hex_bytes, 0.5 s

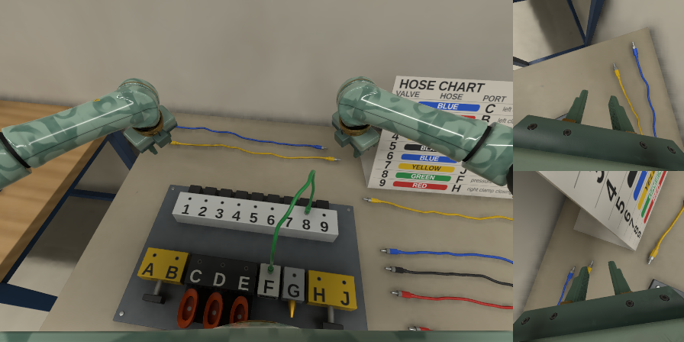R 260 480 440, 30 92 26, 47 9 -88, 36. L -265 482 453, -17 92 35, 67 -15 73, 39. Base. Head 0 53. Camera 584, 0 80 60, 100 0 0

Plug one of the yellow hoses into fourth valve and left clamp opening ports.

7B262985F684BB8898ABBA6DA5A9A78CDBC5997A5A800800800800800
